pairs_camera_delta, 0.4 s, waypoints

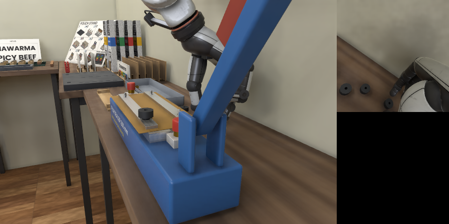R 104 4 574, 0 95 31, 93 -11 35, 20, tips 21 38 176, 22 96 178, 9 62 105, -14 57 94, -30 56 85. Base. Camera 205, 0 -95 -31

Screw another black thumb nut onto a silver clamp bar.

position x=+0 y=+4 z=+2 rotation rx=+0.0 ry=+0.0 rz=-0.1 grip=-1 thumb thumb_x=-1 thumb_y=+1 thumb_z=+0 index index_x=+0 index_y=-1 index_z=+0 middle middle_x=+0 middle_y=+0 middle_z=+0 ring ring_x=+0 ring_y=+0 ring_z=-1 little little_x=+0 little_y=+0 little_z=+0 | base forward=+0 left=+0 turn_left=+0.0
